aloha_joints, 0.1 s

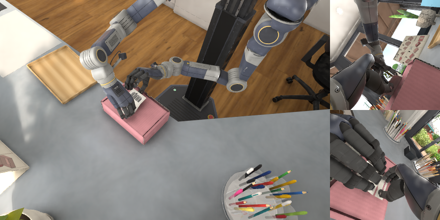R joints 21 57 -53 63 77 -84 -64, 543 -57 842, 0 1 -100, -3 100 1, 32, tips 15 23 124, 21 71 125, 4 70 125, -13 73 122, -28 74 109. L joints -82 4 27 87 -104 -45 68, 475 -85 877, 91 12 -39, -40 47 -78, 47, tips 17 -12 123, 21 -74 125, 4 -74 125, -12 -75 122, -27 -77 110. Torso joints 531. Base. Camera 807 282 1554, -45 -26 -86, -65 75 11
[-1.439, 0.075, 0.470, 1.524, -1.811, -0.788, 1.195, 0.49, 0.017, -0.012, 0.123, 0.021, -0.074, 0.125, 0.004, -0.074, 0.125, -0.012, -0.075, 0.122, -0.027, -0.077, 0.110, 0.360, 0.990, -0.932, 1.096, 1.339, -1.472, -1.116, 0.33, 0.015, 0.023, 0.124, 0.021, 0.071, 0.125, 0.004, 0.070, 0.125, -0.013, 0.073, 0.122, -0.028, 0.074, 0.109, 0.531, 0.000, 0.000, 0.000]

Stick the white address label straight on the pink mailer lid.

[-1.436, 0.074, 0.472, 1.527, -1.809, -0.785, 1.191, 0.49, 0.011, -0.013, 0.124, 0.021, -0.074, 0.125, 0.004, -0.074, 0.125, -0.012, -0.074, 0.122, -0.027, -0.077, 0.110, 0.359, 0.980, -0.935, 1.084, 1.338, -1.466, -1.129, 0.35, 0.015, 0.023, 0.125, 0.021, 0.071, 0.126, 0.004, 0.072, 0.126, -0.013, 0.073, 0.122, -0.028, 0.074, 0.109, 0.531, 0.000, 0.000, 0.000]
